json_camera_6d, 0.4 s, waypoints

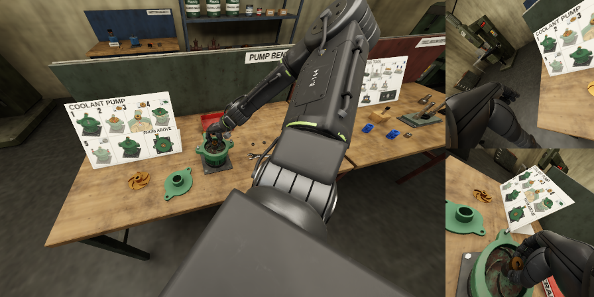R -37 -27 657, -1 68 73, -88 -35 31, 19, tips 13 21 104, 20 53 105, 4 52 105, -8 34 50, -18 34 46. L -477 107 297, 0 68 74, 83 42 -38, 81, tips 13 10 103, 18 -89 104, 3 -90 105, -11 -90 102, -24 -88 86. Base. Head -56 48. Camera 598, 0 -67 -74
{"right": {"position": [-0.037, -0.027, 0.657], "rotation": [-0.466, 0.642, -0.608, -0.885, -0.346, 0.312], "gripper": 0.019, "thumb": [0.013, 0.021, 0.104], "index": [0.020, 0.053, 0.105], "middle": [0.004, 0.052, 0.105], "ring": [-0.008, 0.034, 0.050], "little": [-0.018, 0.034, 0.046]}, "left": {"position": [-0.477, 0.107, 0.297], "rotation": [0.565, -0.608, 0.557, 0.825, 0.417, -0.381], "gripper": 0.081, "thumb": [0.013, 0.010, 0.103], "index": [0.018, -0.089, 0.104], "middle": [0.003, -0.090, 0.105], "ring": [-0.011, -0.090, 0.102], "little": [-0.024, -0.088, 0.086]}, "base": [0.000, 0.000, 0.000], "head": [-0.970, 0.830]}

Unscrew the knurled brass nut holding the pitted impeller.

{"right": {"position": [-0.038, -0.025, 0.655], "rotation": [0.465, 0.709, -0.529, -0.884, 0.343, -0.318], "gripper": 0.005, "thumb": [0.013, 0.036, 0.100], "index": [0.019, 0.049, 0.103], "middle": [0.004, 0.044, 0.102], "ring": [-0.008, 0.034, 0.049], "little": [-0.018, 0.034, 0.044]}, "left": {"position": [-0.477, 0.107, 0.297], "rotation": [0.565, -0.609, 0.557, 0.825, 0.416, -0.382], "gripper": 0.081, "thumb": [0.013, 0.010, 0.103], "index": [0.018, -0.089, 0.104], "middle": [0.003, -0.090, 0.105], "ring": [-0.011, -0.090, 0.102], "little": [-0.024, -0.088, 0.086]}, "base": [0.000, 0.000, 0.000], "head": [-0.969, 0.830]}
